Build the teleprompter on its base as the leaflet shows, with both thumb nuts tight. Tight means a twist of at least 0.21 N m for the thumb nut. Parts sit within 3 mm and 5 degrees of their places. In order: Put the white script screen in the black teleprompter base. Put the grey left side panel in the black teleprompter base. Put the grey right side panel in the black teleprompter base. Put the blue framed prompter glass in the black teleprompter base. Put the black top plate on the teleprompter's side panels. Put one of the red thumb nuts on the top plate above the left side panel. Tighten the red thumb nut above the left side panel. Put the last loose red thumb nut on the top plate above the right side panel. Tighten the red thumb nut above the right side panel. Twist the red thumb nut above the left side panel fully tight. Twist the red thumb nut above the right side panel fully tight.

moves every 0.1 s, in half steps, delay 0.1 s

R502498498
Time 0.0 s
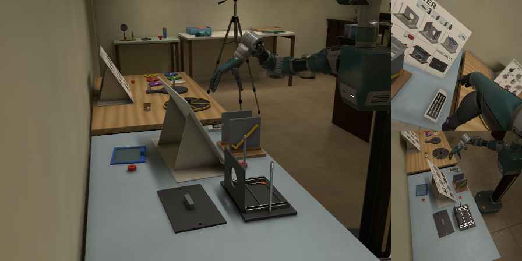C519 R537599657501600500400501492096t515488623i521606624m504606625r487607622l472604602e602588720

hold
Ri501500500r500489501l500498501
Ri502500500m501500500r500458494l502476507
Rm502500500r502437467l506446496
Rr503452448l507440467
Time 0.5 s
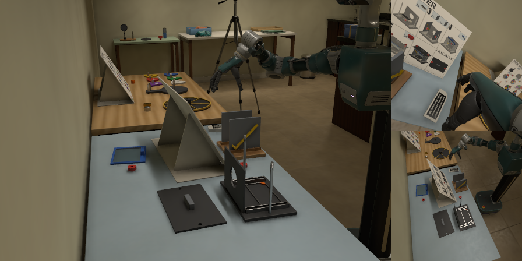C519 R537599657501600500400501492096t515488623i523605624m505606625r488560612l474574609e602588720

Ri501500500l505464455
Rl501491467
Rl500501486
Rr500500498l500501496
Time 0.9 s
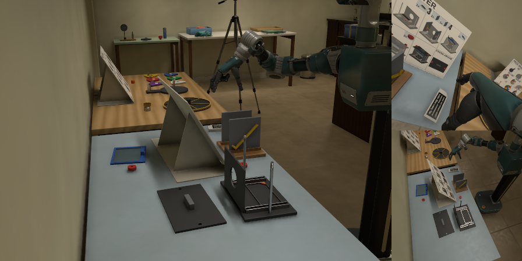C519 R537599657501600500400501492096t515488623i524605624m506606625r490540570l479538563e602588720

Rr500500496l500501497
R504500494498500500500
R505500490496498498500
R507500483492496497500
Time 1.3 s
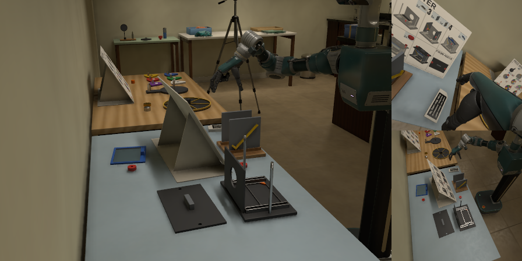C519 R537599656501600499400501492096t515488623i524605624m506606625r490540567l478539560e602588720

R506500477488496495500e504498506
R510500471481496493500e504496504
R511498465477496492500e504500504
R515496459473494490500e504500504
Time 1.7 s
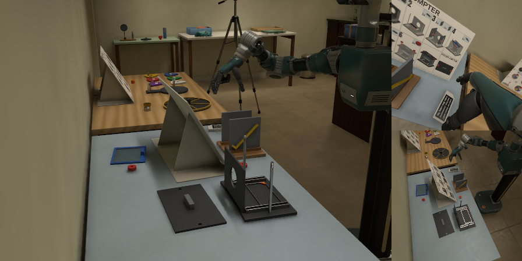C519 R539599650506599487401504489096t515488623i524605624m506606625r490540567l478539560e602588720

R516492453471494486500e500496502
R520488448467494485500e500498500
R522482444463496483500e502500502
R526476442458496481500e504502504
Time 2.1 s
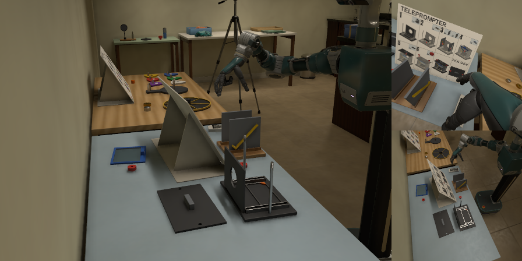C519 R543597639517592466402512483096t515488623i524605624m506606625r490540567l478539560e602587720

R528466442454496477500e504500504
R527458440450498474500e502500502
R528448442446500470500e504500504
R526438444443500466500e502500502
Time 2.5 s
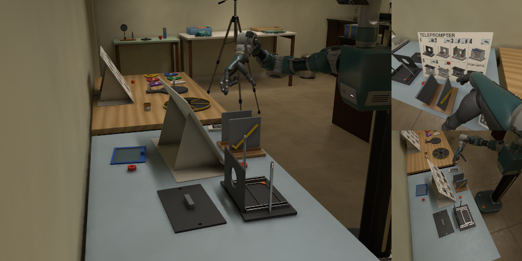C519 R549588626533571438406522476096t515488623i524605624m506606625r490540567l478539560e602587720

R524426450441502462500e504500504
R519414454437504459500e502500502
R513404465434504455500e504500504
R504396476434506451500e502500502
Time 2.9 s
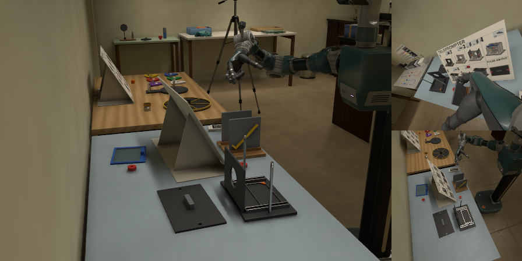C519 R553570616546527415414536465096t515488623i524605624m506606625r490540567l478539560e602586720

R493390490434508447500e502498502
R482388501431508441500e502500502
R471388514431508435500e502498502
R460394523432508429500e500492502
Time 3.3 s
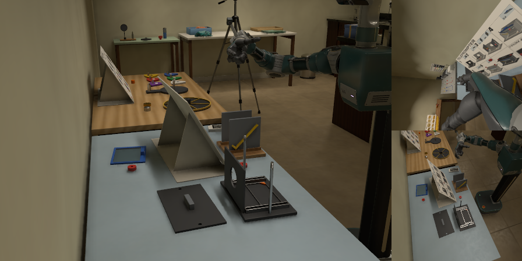C519 R549545616539467414429549449096t515488623i524605624m506606625r490540567l478539560e602586721

R452404528436506425500e500486504
R444420526437504417500e498484502
R440440525441502410500e498480502
R433464521444500404500e498474502
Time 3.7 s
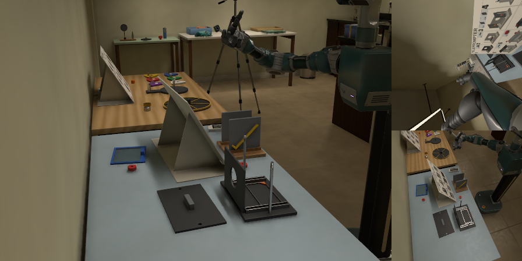C519 R536526623502421438458556428096t515488623i524605624m506606625r490540567l478539560e602582721

R427488522448500400500e503470508
R424512524450502396500e500468504
R424538526450506394500e505470508
R430560526452508393500
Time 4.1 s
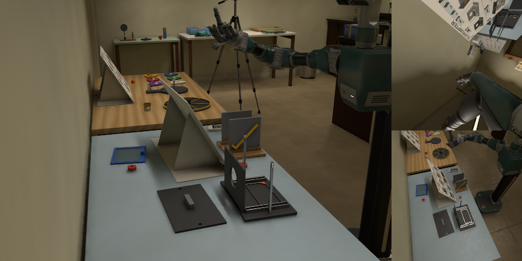C519 R517528629442425468494543410096t515488623i524605624m506606625r490540567l478539560e602575723

R438584525456510393500
R448598526458514393500
R456612524462520395500
R461622519470526400500
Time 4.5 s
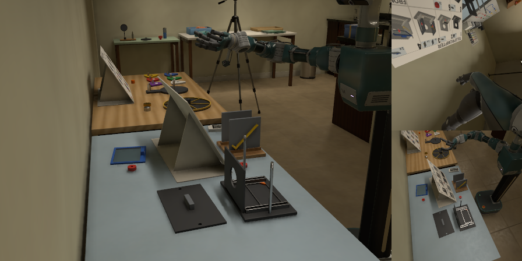C519 R504550636402481492506513401096t515488623i524605624m506606625r490540567l478539560e603568723

R465624515481530405500
R473618512493532408500
R485608509503532413500e461448457
R501590510510530419500e462440453
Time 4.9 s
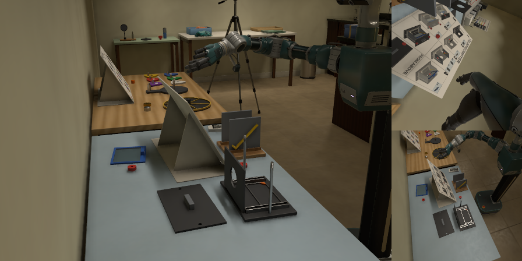C519 R498577640411544513489508401096t515488623i524605624m506606625r490540567l478539560e596561717

R515566517514528425500e468442454
R530542524515526431500e475450458
R539516531511522437500e483454465
R545492533504516444500e492458475
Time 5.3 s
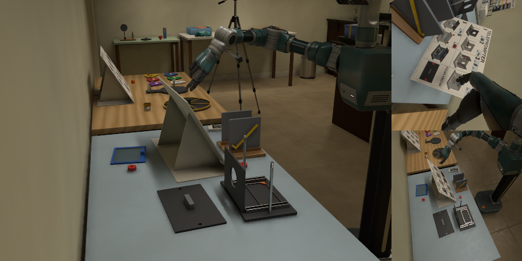C519 R504588646446577533479525406096t515488623i524605624m506606625r490540567l478539560e591550709

R547472532498510450500e501462484
R547458530493506456500e503474492
R546448528487500463500e506480498
R544442525483496467500e508484501
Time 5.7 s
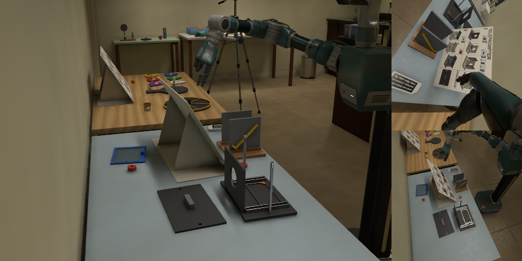C519 R514582653475591531483528405096t515488623i524605624m506606625r490540567l478539560e592543707

R544440521482492471500e508488503
R543440517480490475500e508488503
R541442513480488479500e508490503
R537446513481488483500e506492504
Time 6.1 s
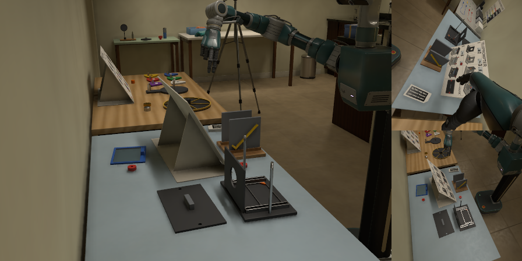C519 R523570656490598517493517402096t515488623i524605624m506606625r490540567l478539560e595540708

R533450511483488487500e506492504
R531456510485490489500e506494504
R529460506487490491500e504494502
R522468504487490493500e502496500
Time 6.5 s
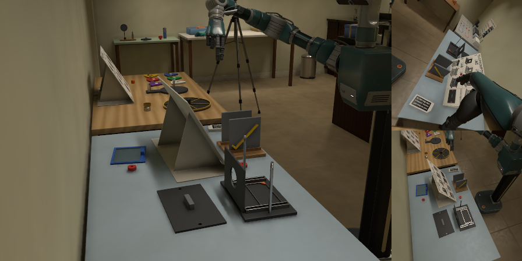C519 R529561658497600506502506400096t515488623i524605624m506606625r490540567l478539560e596539709

R516474505490492495500
R512482503494496496500
R510488501498498498500
hold
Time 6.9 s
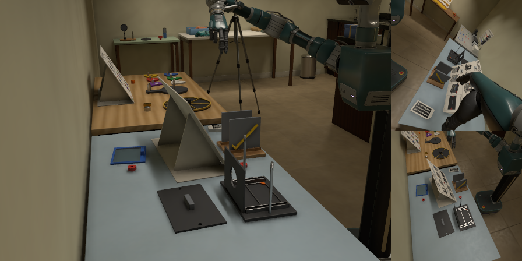C519 R531557659500600500506500400096t515488623i524605624m506606625r490540567l478539560e597538710

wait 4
R506498496
hold
R504498496
hold
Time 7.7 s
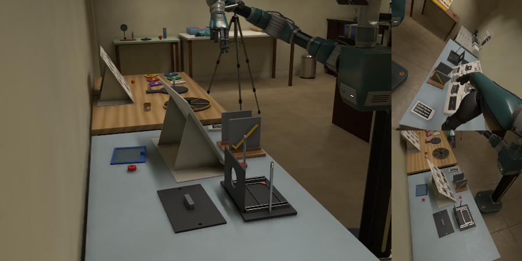C519 R532557659500600500506500400096t515488623i524605624m506606625r490540567l478539560e597538710

hold
R502532498t500505501i500492501m500494500
R502568498t500511501m500489500
R502598500t500508501i500494500m500489500e508542529
R502604498t500506500i500495500m500495500e508542527
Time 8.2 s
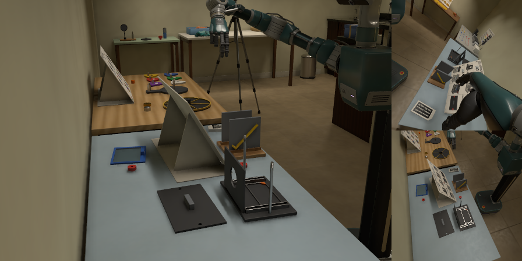C519 R532565659500600500506500400087t515496624i524598625m506598625r490540567l478539560e598543713

R502608498t500505501i500497501r500500499e508544525
R502610498t500516501i500492501m500493500r500500498l501500498e506546522
R502610498t500505500i500498500m500497500r500500499l501500500e503546518
R502610498t500511500i500494500m500494500r500501498l500500498e499544512
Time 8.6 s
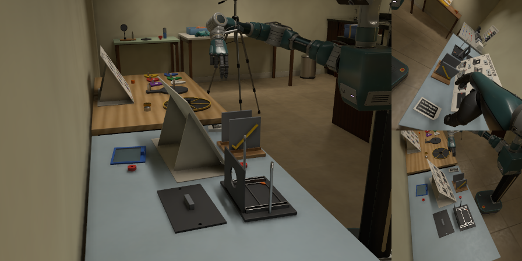C519 R532588659500600500506500400069t515507625i524591626m506591625r490540565l479539559e599552718

R500610498t500492499i500503499m500503500r500500501l500500501e501540510
R500610498
R502608498
R502604498
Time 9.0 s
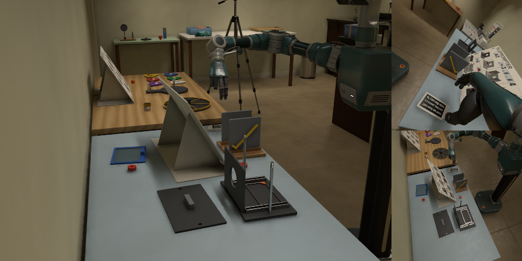C519 R532611659500600500506500400076t515502625i524593625m506593625r490540566l479539559e599561719

R502594500e494536498
R502578498e494526496
R502546498
hold
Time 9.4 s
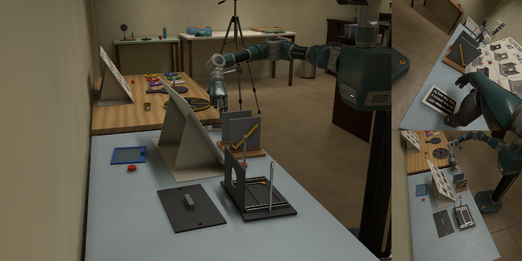C519 R532629659500600500506500400078t515501624i524593625m506593625r490540566l479539560e598566719

hold
R502498498
hold
hold
hold
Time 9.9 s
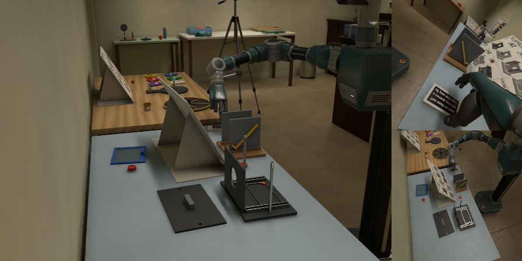C519 R532630659500600500506500400078t515501624i524593625m506593625r490540566l479539560e598566719

R506520500
R508542499
R506552500
R502542498
R502530498
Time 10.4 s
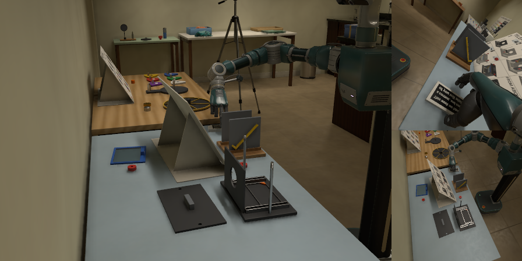C519 R533638659500600500506500400078t515501624i524593625m506593625r490540566l479539560e598570719

R502520498
R502510498
hold
hold
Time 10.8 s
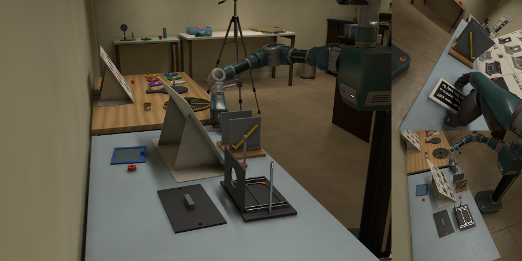C519 R533642659500600500506500400078t515501624i524593625m506593625r490540566l479539560e597572719

hold
Rt500506500i500494500m500495500
hold
Rt500506500i500494500m500495500
Rt500505500i500494500m500495500
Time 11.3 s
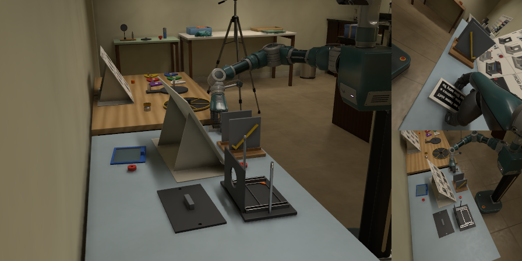C519 R533642659500600500506500400067t515506624i524587625m506588625r490540566l479539560e597572719

Rt500505500i500494500m500495500
Rt500505500i500494500m501495500
Rt500505500i500495500m501495500
Rt500499500i500500501m500495500
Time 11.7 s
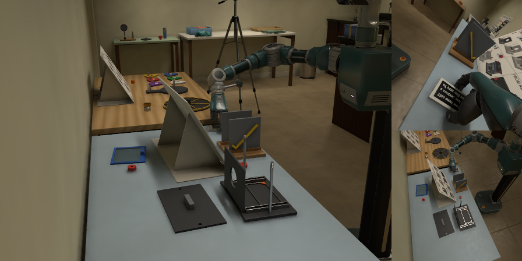C519 R533642659500600500506500400056t515511624i524581625m507582625r490540566l479539560e597572719

Rm500495500
Rt500505500i500497500m500499500
Rt500514499i500493499m500497499r500501498l500500498
Rt501521497i499491498m500493498r500500497
Rt501520498i499491499m500492498r500500497l501500497
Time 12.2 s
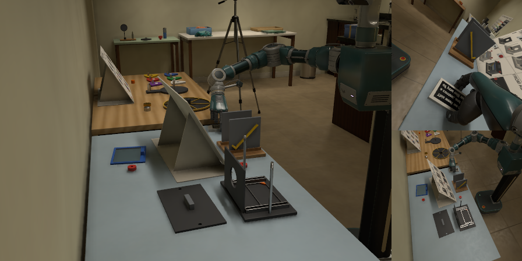C519 R533642659500600500506500400054t515512624i524580625m507580625r490540564l479539558e597572719

R502494498t501520497i499489499m499490498r500500497
R502488498r500500497l501501498
R502478498r500500497l500500498e498486500
R502468500m500490498r500500497l500500498
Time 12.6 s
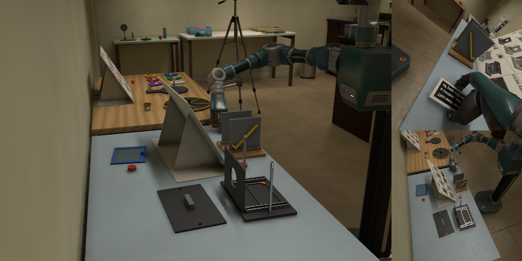C519 R533640659500600500506500400053t515512624i524580626m506580625r491540561l479540555e597571719

R502468498
R502480500r500501497l500501498
hold
hold
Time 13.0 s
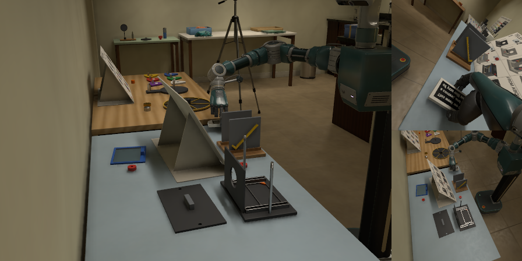C519 R533636659500600500506500400053t515512624i524580626m506580625r491541558l479541553e598569719

Rr499501499l500501498
R504490498
R504476498
R502472498r500502499
R502482498
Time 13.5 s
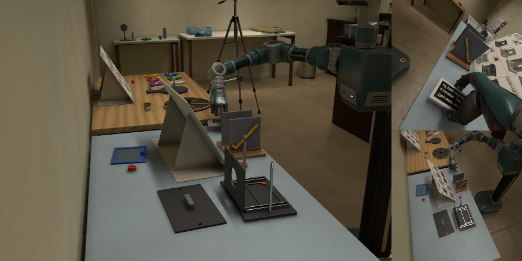C519 R533633659500600500506500400053t515512624i524580626m506580625r490542557l478542551e598568720

hold
hold
hold
R502492498e498494498
R502482498e498484498
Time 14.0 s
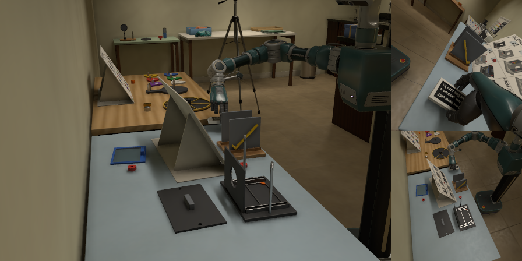C519 R533632659500600500506500400053t515512624i524580626m506580625r490543556l478542551e598567720

R502470498e498472498
R502460498e498464498
R502450498e498458498
R504450498e500460500
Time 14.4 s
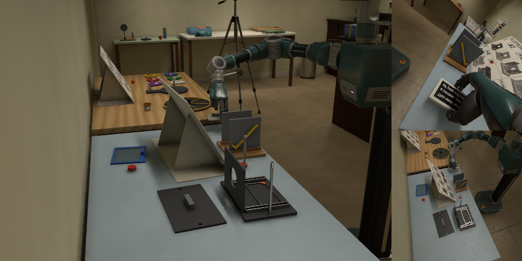C519 R532626659500600500506500400053t515512624i524580626m506580625r490543556l478542551e598560719

R504454498e500464500
R502462500e500468500
R502462500e496464498
R502456498e498458498
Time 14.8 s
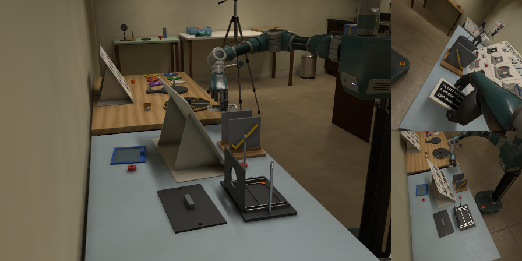C519 R532617659500600500506500400053t515512624i524580626m506580625r490543556l478542551e598552720

R502450498e498456498
R504456498e498460498
R504468498e500470500
R502464498e498468498
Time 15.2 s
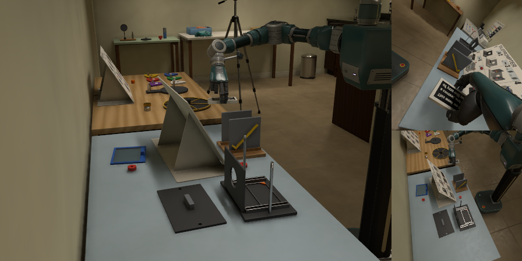C519 R533609659500600500506500400053t515512624i524580626m506580625r490543556l478542551e598544720

R502462498e498466498
R502462498e498466498
R504464498e500468500
R502458500e500464500
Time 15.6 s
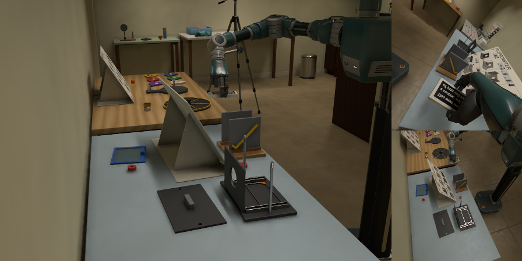C519 R532602659500600500506500400053t515512624i524580626m506580625r490543556l478542551e598537720

R502456498e498460498
R502454498e498456498
R504454498e498456498
R504458498e498460498
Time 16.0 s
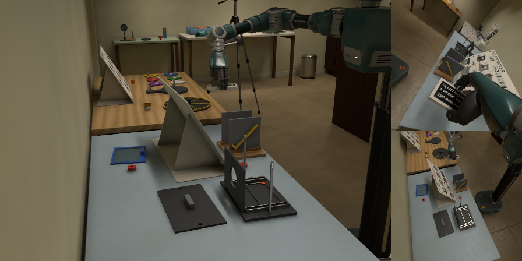C519 R532593659500600500506500400053t515512624i524580626m506580625r490543556l478542551e598528720

R502464498e498466498
R502460498e498464498
R502460498e498462498
R504466498e498464498
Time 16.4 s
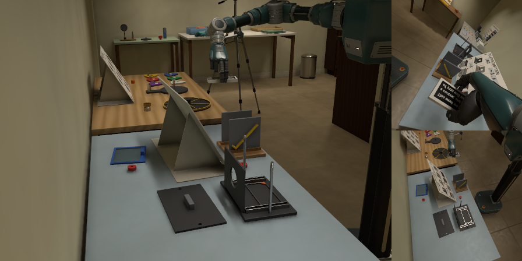C519 R532585659500600500506500400053t515512624i524580626m506580625r490543556l478542551e598520720

R504480498t502520498e498474498
R502490498e498490498
hold
hold
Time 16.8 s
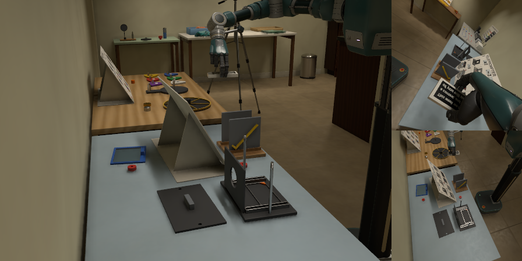C519 R532582659500600500506500400053t515512625i524580626m506580625r490543556l478542551e598517719

hold
hold
B500501502
B501505512
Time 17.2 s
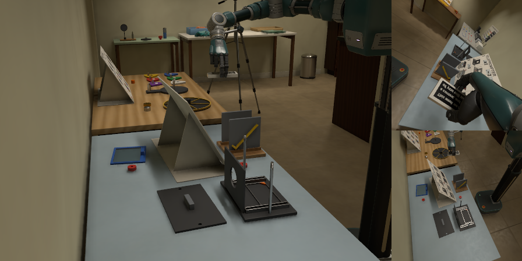C519 R532582659500600500506500400053t515512625i524580626m506580625r490543556l478542551e598517719

B503513528
B504522547
B505529561
B505533569
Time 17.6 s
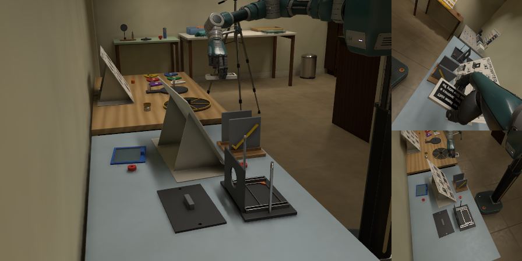C519 R529582640500600499515499401053t515512625i524580626m506580625r490543556l478542551e586517702

B505534571
B504532568
B504528560
B503522547
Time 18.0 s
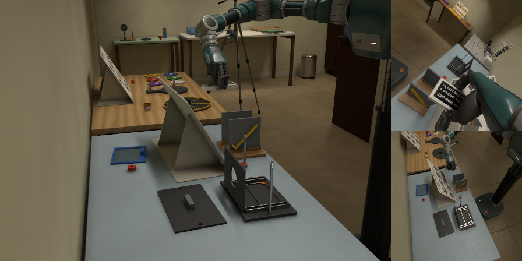C519 R526582597500600500535500406053t515512625i524580626m506580625r490543556l478542551e571517671

B502514530
B501505513
hold
hold
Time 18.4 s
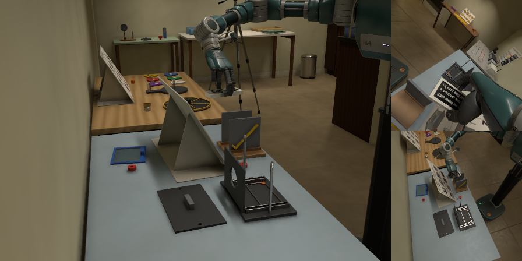C519 R528582581500600500542500409053t515512625i524580626m506580625r490543556l478542551e568517662

hold
hold
hold
hold
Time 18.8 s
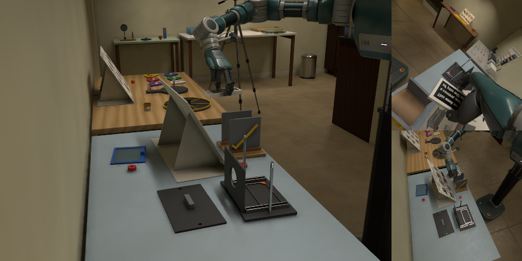C519 R528582582500600500541500409053t515512625i524580626m506580625r490543556l478542551e568517662

hold
hold
Rt500521497m500491498
hold
